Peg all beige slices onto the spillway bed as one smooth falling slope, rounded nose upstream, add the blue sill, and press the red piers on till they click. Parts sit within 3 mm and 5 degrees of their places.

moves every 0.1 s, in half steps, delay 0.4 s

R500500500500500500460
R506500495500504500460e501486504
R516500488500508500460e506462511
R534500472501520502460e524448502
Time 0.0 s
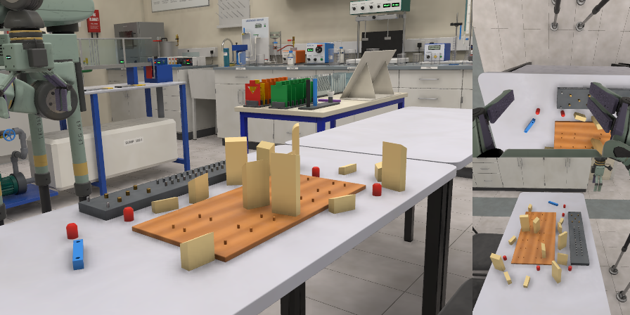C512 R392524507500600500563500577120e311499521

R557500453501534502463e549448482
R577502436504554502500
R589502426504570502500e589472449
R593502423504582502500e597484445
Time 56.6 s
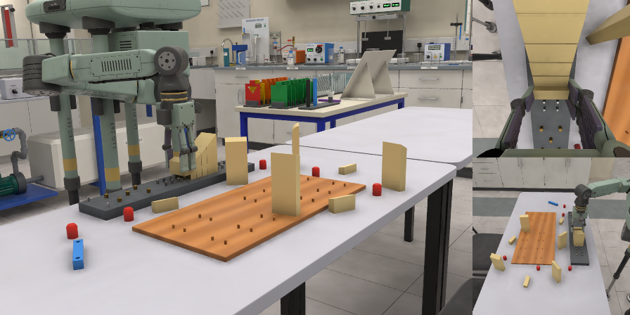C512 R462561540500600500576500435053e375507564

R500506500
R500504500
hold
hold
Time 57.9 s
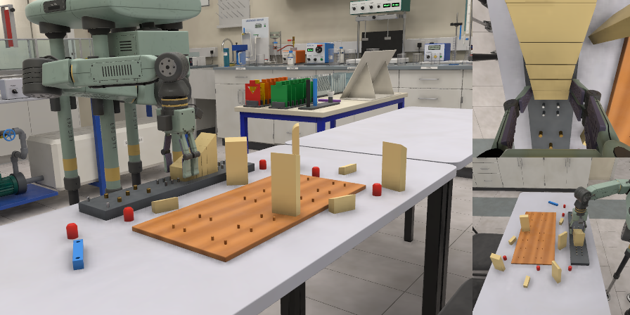C512 R462564540501600500576500435067e375508564

R500472500500500500505
R500452500
R504436499500502500500
R523436487500512500497
R546444475500524500500
R575458460501538502500
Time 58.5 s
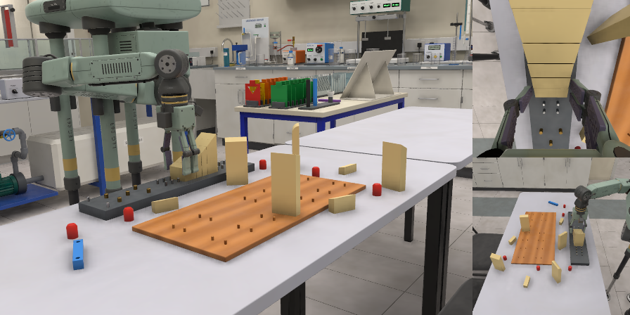C512 R462561540500600500576500435067e375507564

R595468449500548500500
R609478441500560500500e603454431
R610484440499566498500e605482429
R612490439499572498500e607498432
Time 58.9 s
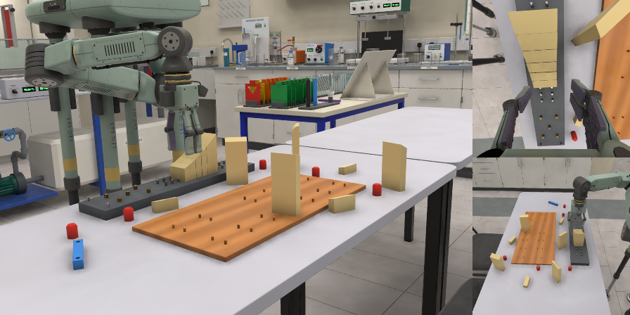C512 R465550538501600500572499431069e380499561

R612496439499576498500e609510438
R611502437497580500500e612502452
R612506439497582500500
R612510439497580500500
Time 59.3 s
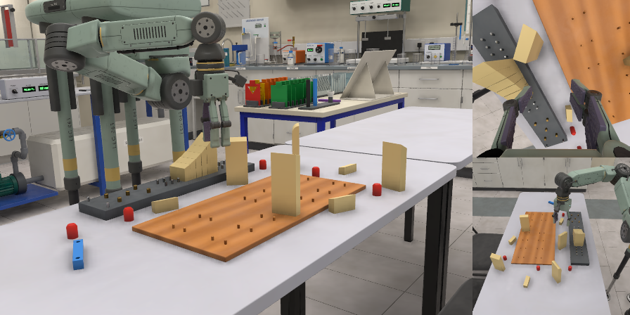C512 R488543526500600500536501407069e400490546

R612514439499578498500
R609520438499574498500
R606526438497570500500
R606536441497564500500
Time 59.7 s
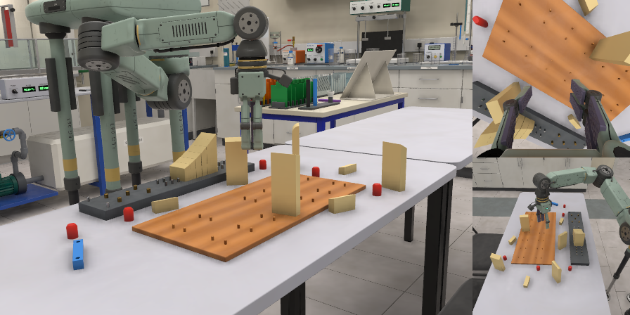C512 R508543514499600501488501401069e424490535

R601548445496558498500
R579558454496546498500
R554564468497534500500
R527556482497518500500
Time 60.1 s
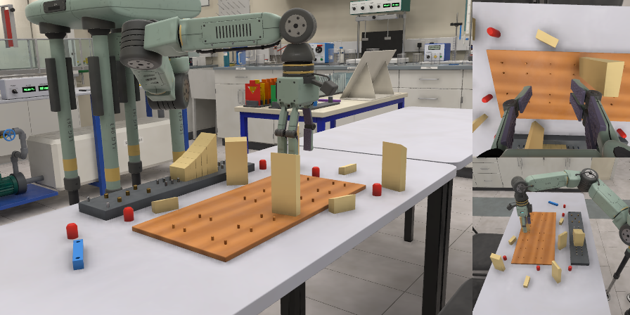C512 R534546500499600501433501426069e450491531

R509540493497506500500
R500520497
hold
hold
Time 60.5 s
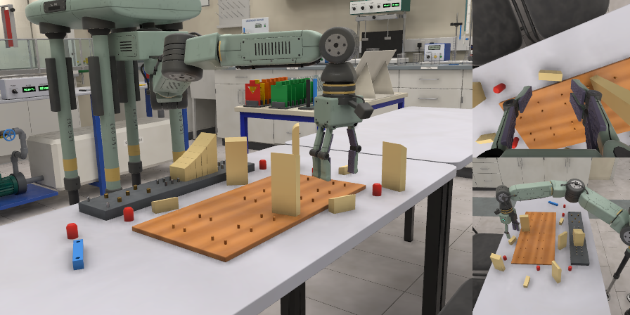C512 R550555491500600501413500451069e471499532

hold
hold
hold
R497514500499502498500
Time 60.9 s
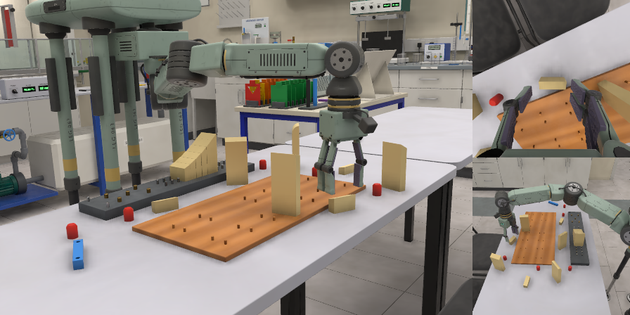C512 R552562489499600500410500456069e472502531

R497528500
R499538498
R500536500502500499471
R500524500
R499510498
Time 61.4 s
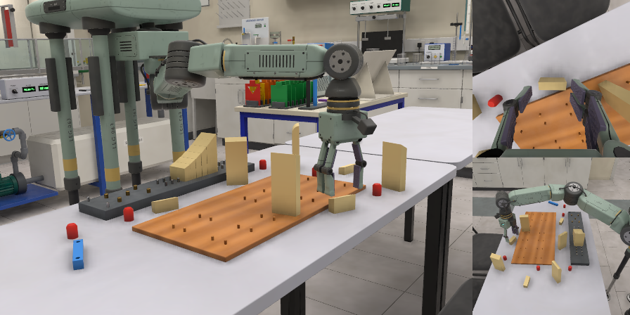C512 R552564489500600499410500457069e472502531

R500504500
hold
hold
R500488500
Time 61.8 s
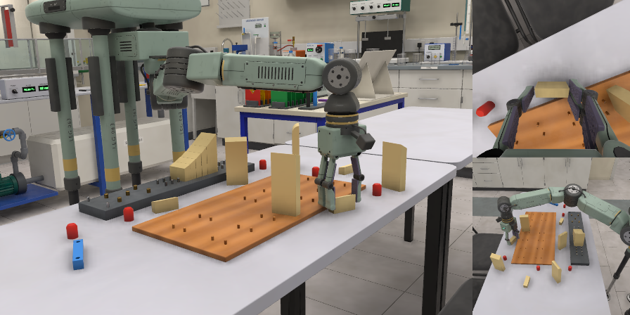C512 R552570489501600500410501457058e471505530

R500470500
R497440500500494500500
R490416503500486500500
R472398506500474500500
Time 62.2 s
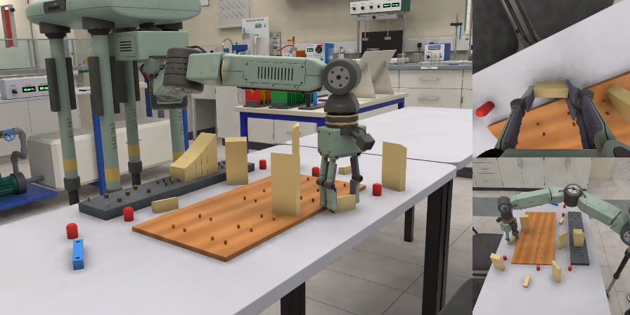C512 R552570489501600500410501457053e471505530

R451390512500464500500
R428396518501456502500
R410410524501450502500
R398428528501446502500
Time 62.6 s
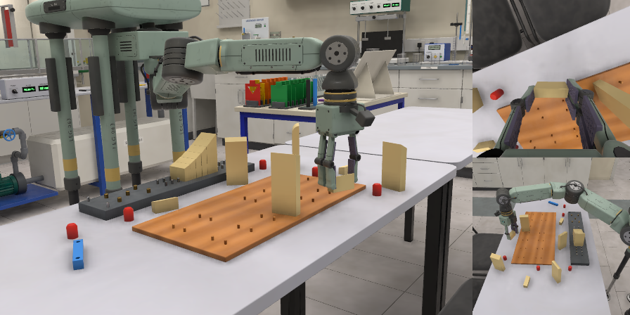C512 R550556489501600500413501451053e470500531

R388440531501442502500
R382454533502438503500
R377464537504434502500
R375476538504434502500
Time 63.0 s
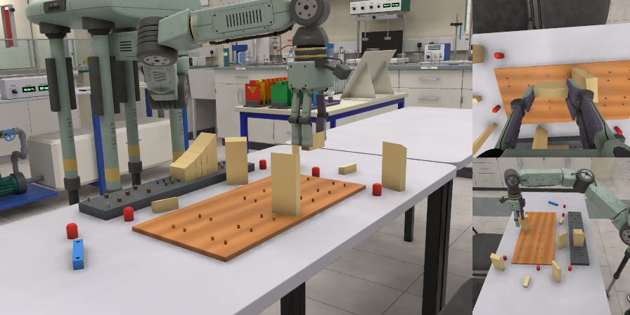C512 R534536494501600499434500425053e456489533

R372486541501432502500
R373496545501432502500
R374506547501434502500
R378516549504438502500
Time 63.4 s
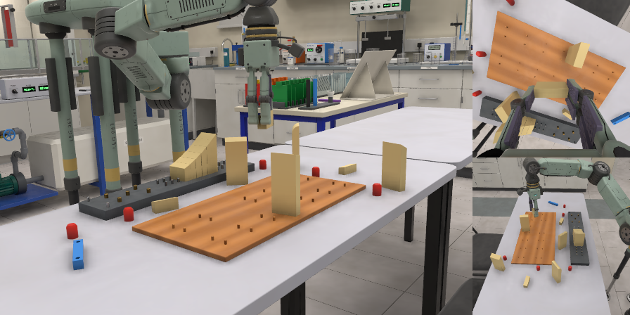C512 R510526501501600499473500404053e431483536

R381528552504438502500
R387542557501440502500e396532568
R400558560501444502500e401516584
R418576564501450502500e416522580
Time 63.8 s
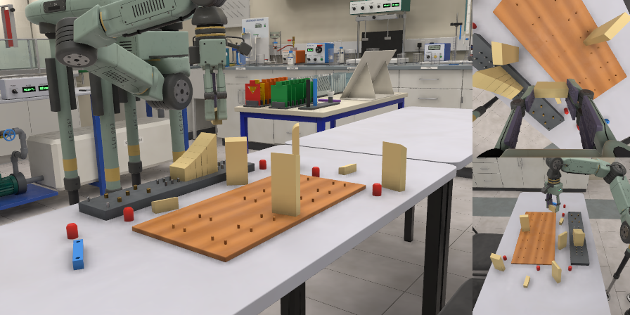C512 R484526511501600499521498402053e406487544

R440592564503456500500e432550560
R473592554503464500500e458558530
R499584544503474500500e479548509
R510560530501486502500
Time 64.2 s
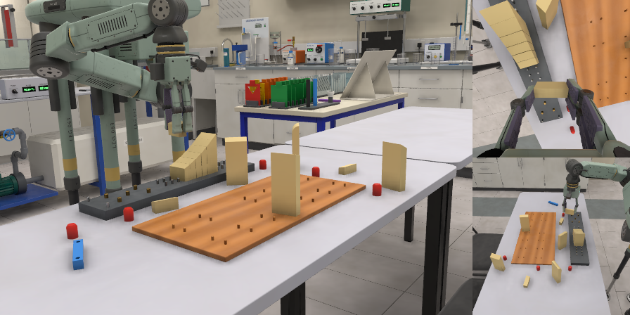C512 R464534522500600499555499416053e384494558

R509538518
R506516508
hold
hold
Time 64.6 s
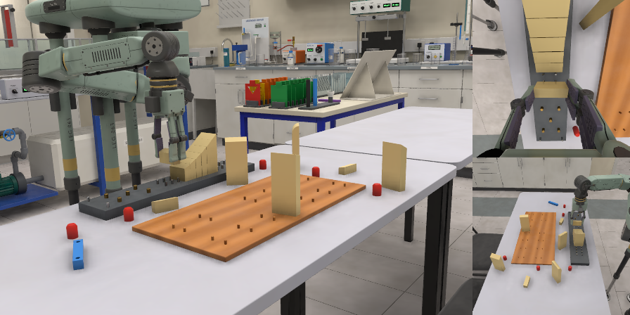C512 R458554534500600500576500435053e374504566

R500500500
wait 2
R501502502
R502504503500500497500
R502508503
R501510502
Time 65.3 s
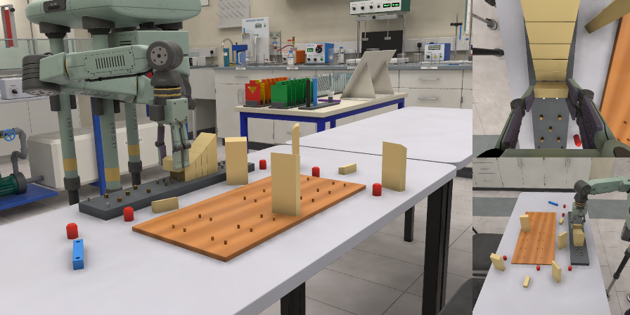C512 R459557536500600500576500435053e374506566

R500510500
R500510500
R498510501
R498510501
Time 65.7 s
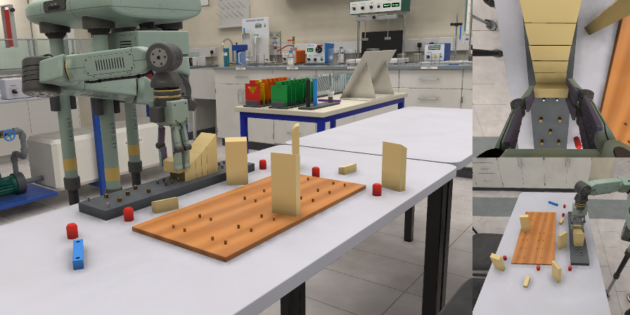C512 R459559536501600500576500435053e374507566

R500508500
R500508500
R500510500
R500512500
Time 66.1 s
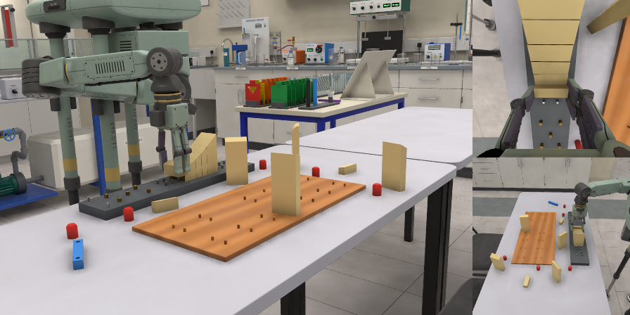C512 R459561536501600500576500435053e374508566

R500512500
R500510500
hold
R500504500
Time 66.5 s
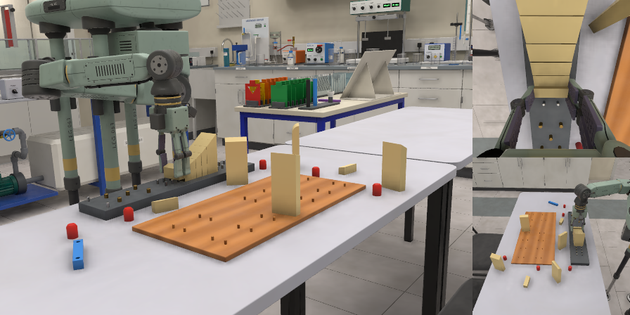C512 R459563536501600500576500435053e374509566

hold
hold
R500500500500500500514
hold
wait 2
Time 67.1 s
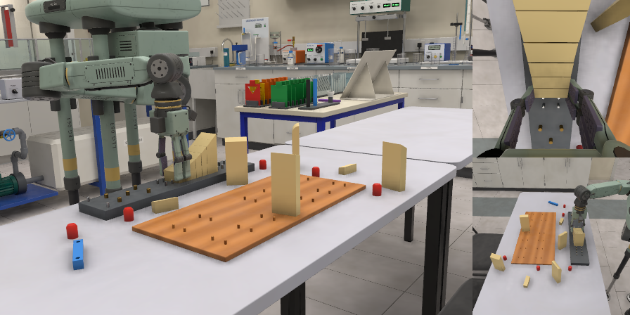C512 R459565536501600500576500435053e373510566

hold
hold
R501488502
R501472502
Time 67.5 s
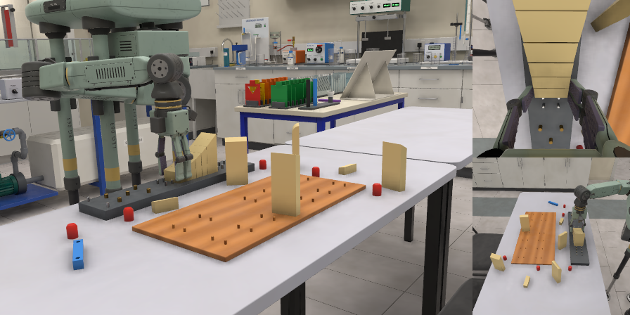C512 R459565536500600501576500435065e373510566

R501448502
R506428498500502500505
R532416496
R561414494500504500500
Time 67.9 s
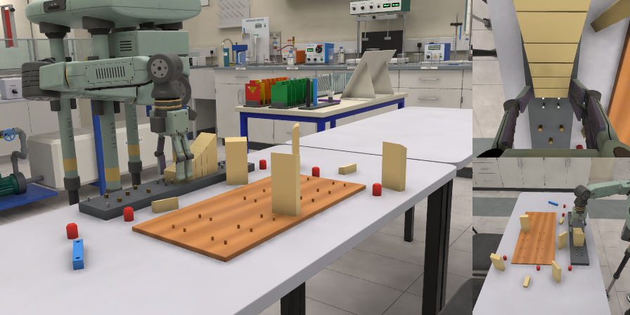C512 R459564536501600500576500435067e373510566

R589424494500506500497
R605440492500506500500
R617454491500508500500
R621464490500508500500
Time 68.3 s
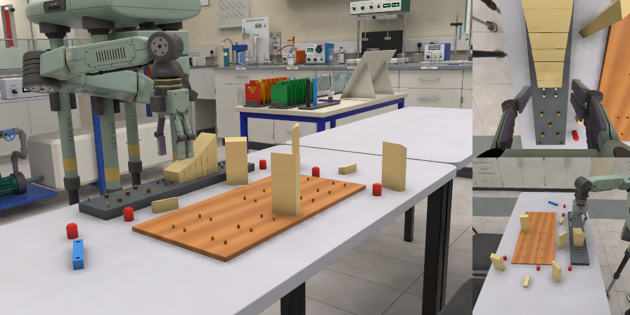C512 R461550536501600500576499435072e376503564

R622472491500508500500e615482434
R624476490499508498500e620492440
R623482489499510498500
R625484489499510498500
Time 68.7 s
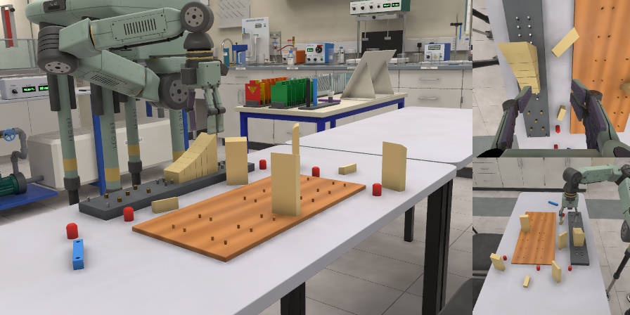C512 R482536534500600500573500431069e394490551

R624490490499510498500e620496473
R627494488499510498500e625518472
R627498488499510498500e625518482
R627500488499510498500
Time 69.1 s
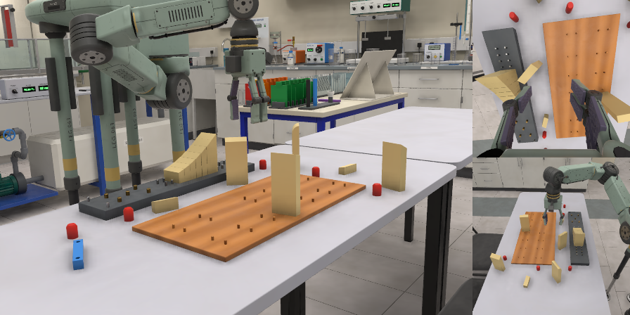C512 R505531532500600500569500427069e419485538

R625502489498508497500
R627506488498508497500
R625512489499508498500
R625516489497508500500
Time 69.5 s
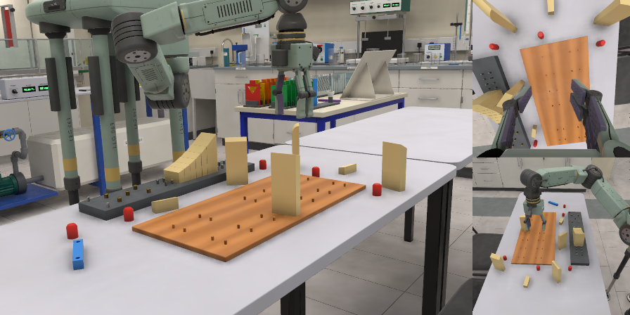C512 R534529529500600501563501422069e446486533

R623524489496508498500
R614530488496506498500
R593540489499504498500
R569546492499504498500
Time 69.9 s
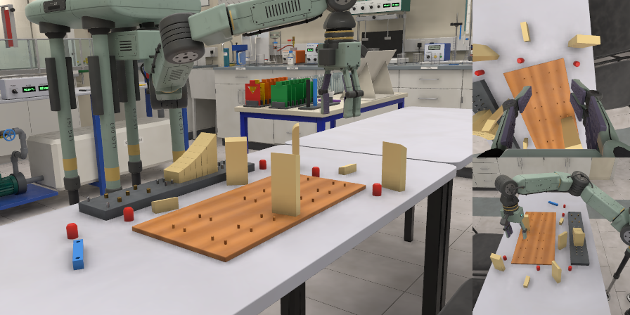C512 R560530527500600501558501418069e473488536

R537544492
R514534495
R501520494
hold
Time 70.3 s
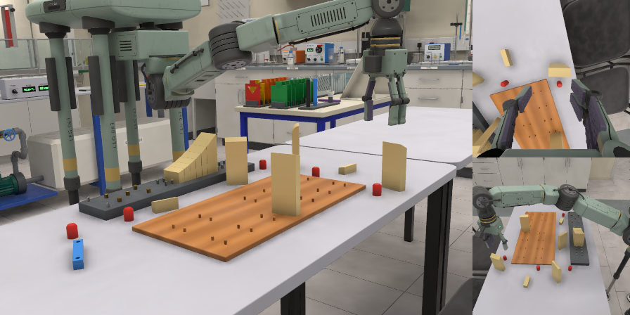C512 R584535525499600501554501416069e499494547

R500502500
hold
hold
hold
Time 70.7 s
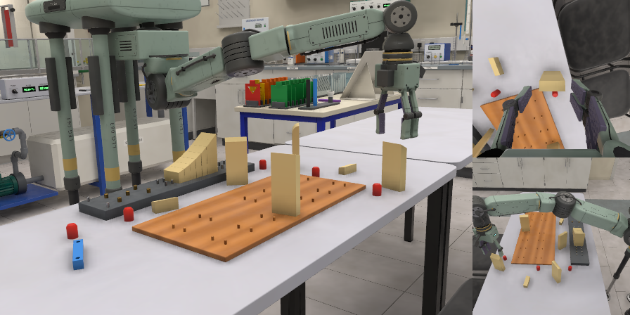C512 R589542524500600500553500415069e504498549

hold
R499508498
R499518498
R498534497497500500500
R499546498
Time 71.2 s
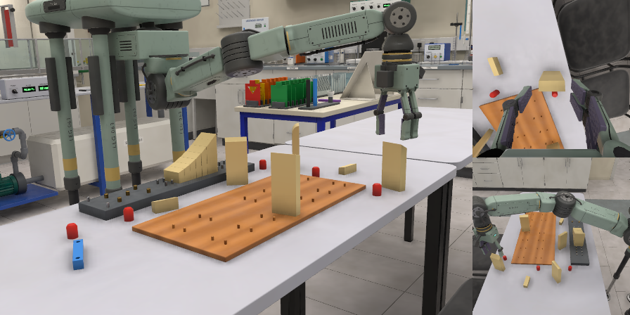C512 R589542524500600500553500415069e503498549

R499542498500500500500e493510491
R500528500502500499471
R500514500
R500508500500500500500
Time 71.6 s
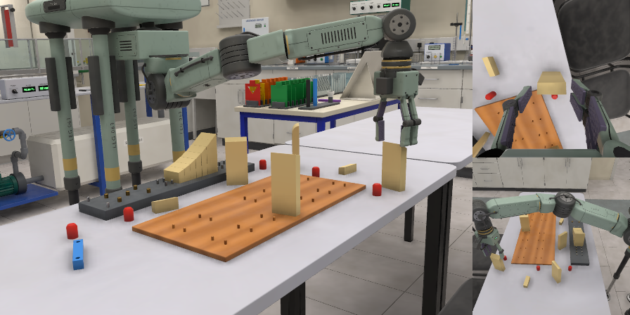C512 R588547523500600499553499415069e502499547

hold
hold
hold
hold
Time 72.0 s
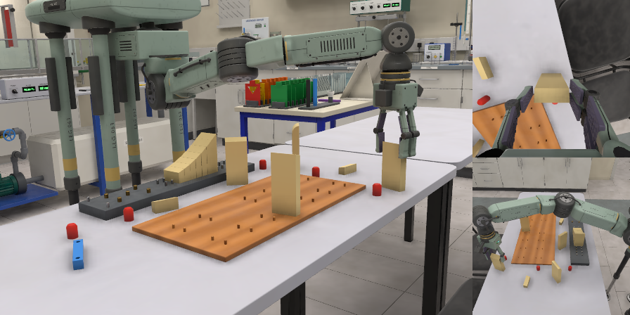C512 R588553523501600499553499415061e501501546

hold
R500488500
R498474501500502500500
R488450507500514500500
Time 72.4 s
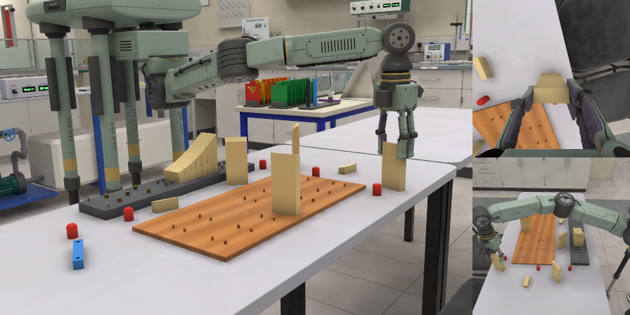C512 R588553523501600499553499415053e501501546

R471432515500528500500
R444426526500546500500
R419434540500560500500
R401446546501570502500
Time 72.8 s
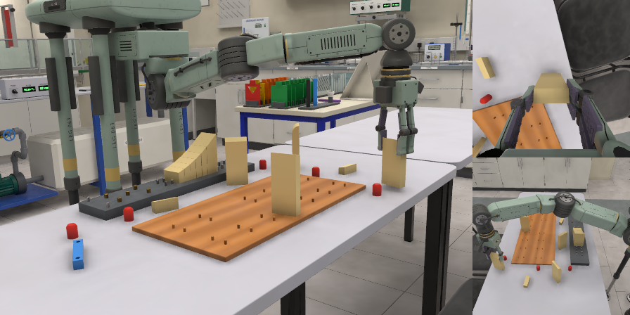C512 R588550523501600499552499414053e501500546

R394458549503578500500e393464466
R395470548504582502500e403486469
R400478547504584502500e409494474
R403482545502584503500e414496480
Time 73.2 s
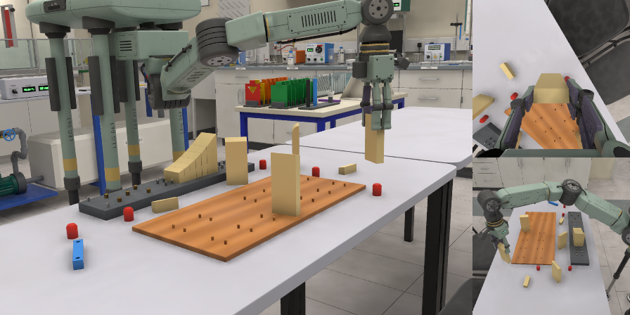C512 R575536530501600498518498402053e489490542

R403486545501584502500e415498485
R405490543503584500500e416500489
R405492543503586500500e417504491
R405496541503584500500e417494501
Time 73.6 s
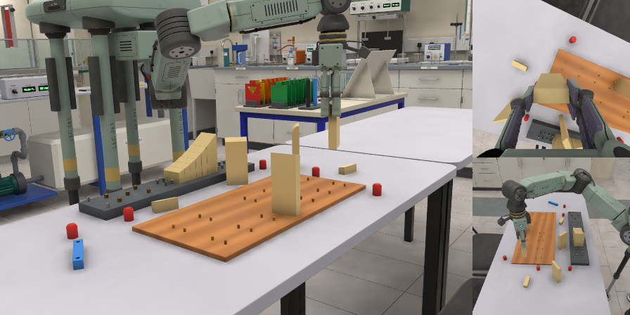C512 R556530539501600499467499406053e467484536

R403500542502584503500e417504501
R401500541503582500500e412500510
R396504542503584500500e402494520
R392508543503584500500e402506520
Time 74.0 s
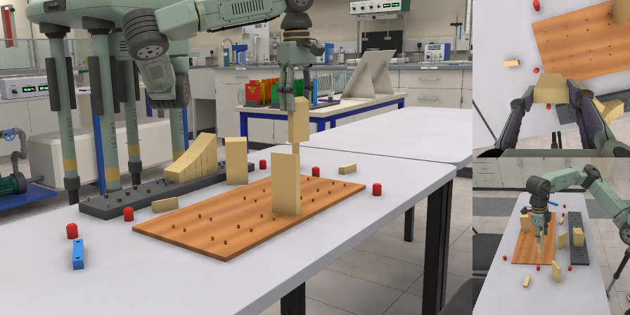C512 R534528550501600499414500448053e449484534

R389514543501580502500e397510527
R388522538501574502500
R389530533503568500500
R409540520503552500500
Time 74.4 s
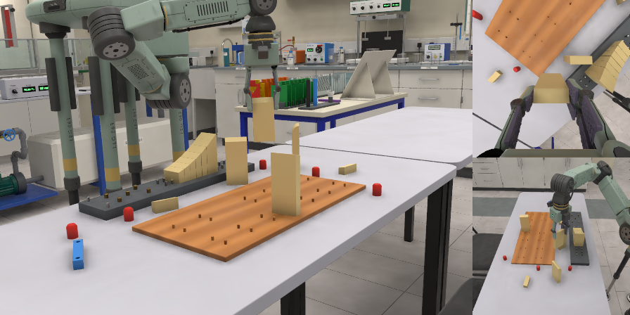C512 R513528559501600499400501506053e429483537

R432548504503536500500
R461542495501520502500
R481528492
R492514493
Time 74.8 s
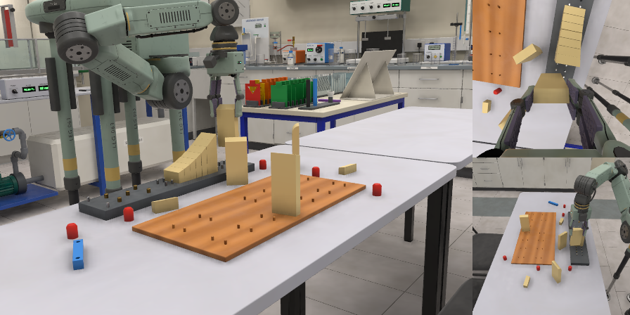C512 R490534567501600499416501555053e405484546

hold
hold
hold
hold
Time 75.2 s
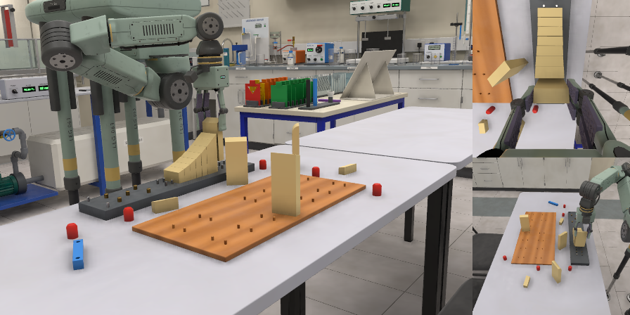C512 R483541566500600500424500565053e394489552

R500500497501500502500
R499502493503500500500
R499504493503500500500
R499508496
R500510500
R502510499
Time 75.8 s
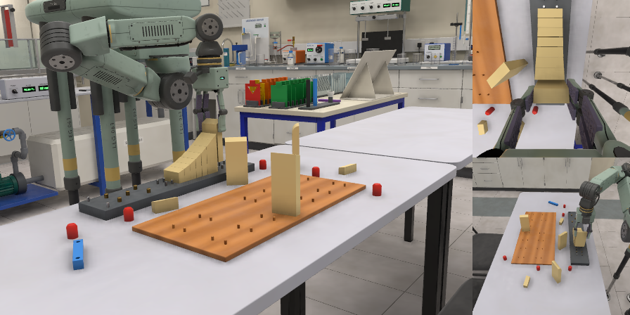C512 R482542565500600500424500564053e394489552

R502508499
R500508500
R500510500
R500512500e501510494
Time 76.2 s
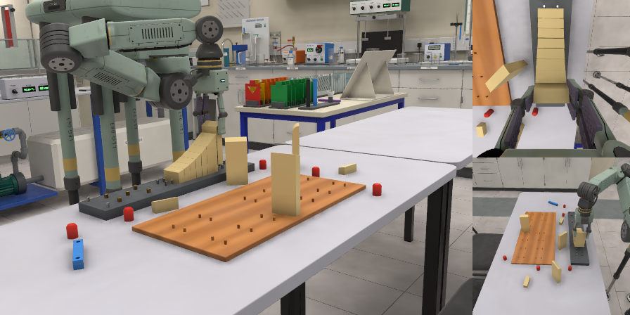C512 R482543564500600501424499565053e393490551

R500500500
hold
hold
hold
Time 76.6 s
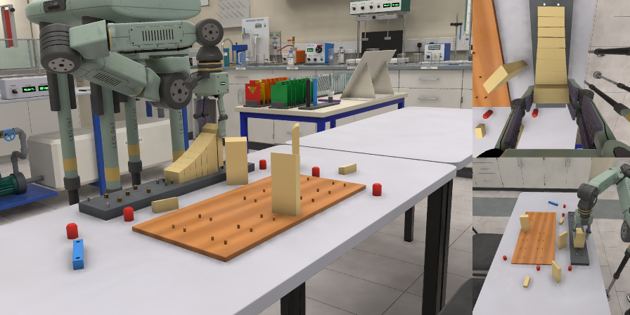C512 R483545564500600501424499564053e394490551

hold
hold
hold
R499498498
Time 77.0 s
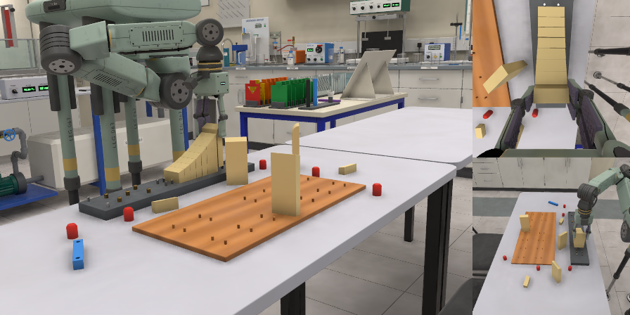C512 R483545564500600501424499564053e394491551

R499496498
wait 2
R499502498
R499508498
R500510500
R500510500
